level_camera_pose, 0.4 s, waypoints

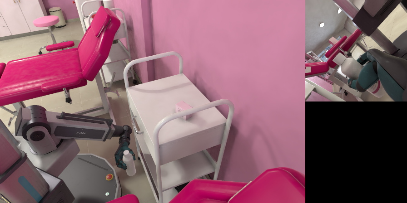R -185 910 621, 65 0 -76, -76 0 -65, 43, tips 15 18 122, 21 76 123, 4 76 122, -13 76 119, -28 77 107. Camera 1453, -4 63 77, 100 7 0
R454727405565500424424500435043t500500500i500500500m500500500r500500500l500500500

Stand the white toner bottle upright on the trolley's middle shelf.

R454735405565500424424500435028t502522495i499487498m500496499r500497500l501499500
